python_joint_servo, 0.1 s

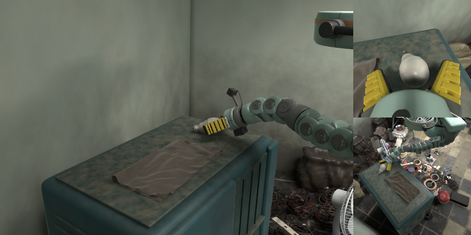R joints 116 24 -13 6 28 -15 139, 284 -648 36, 40 -79 -46, -90 -45 -1, 86. Torso joints 557. Camera 867 180 427, -44 -83 -34, -88 47 0
arm.servo_j([2.024, 0.416, -0.232, 0.111, 0.494, -0.265, 2.428])
arm.gripper.move(0.086)
torso.move(0.557)

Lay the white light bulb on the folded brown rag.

arm.servo_j([1.930, 0.465, -0.169, 0.042, 0.655, -0.234, 2.295])
